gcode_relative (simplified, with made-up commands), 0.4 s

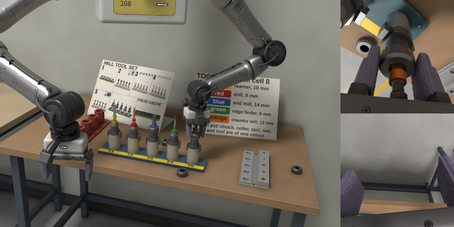R 481 -270 240, 1 0 -100, -25 -97 0, 94. L 111 212 142, 0 1 -100, 2 100 1, 42. Base. Camera 1295 -259 736, -89 27 -38, 27 96 6

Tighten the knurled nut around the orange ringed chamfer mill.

T2 G91 G1 X0.0 Y0.0 Z-0.3 A0.0 B0.0 C-50.3 S34.2
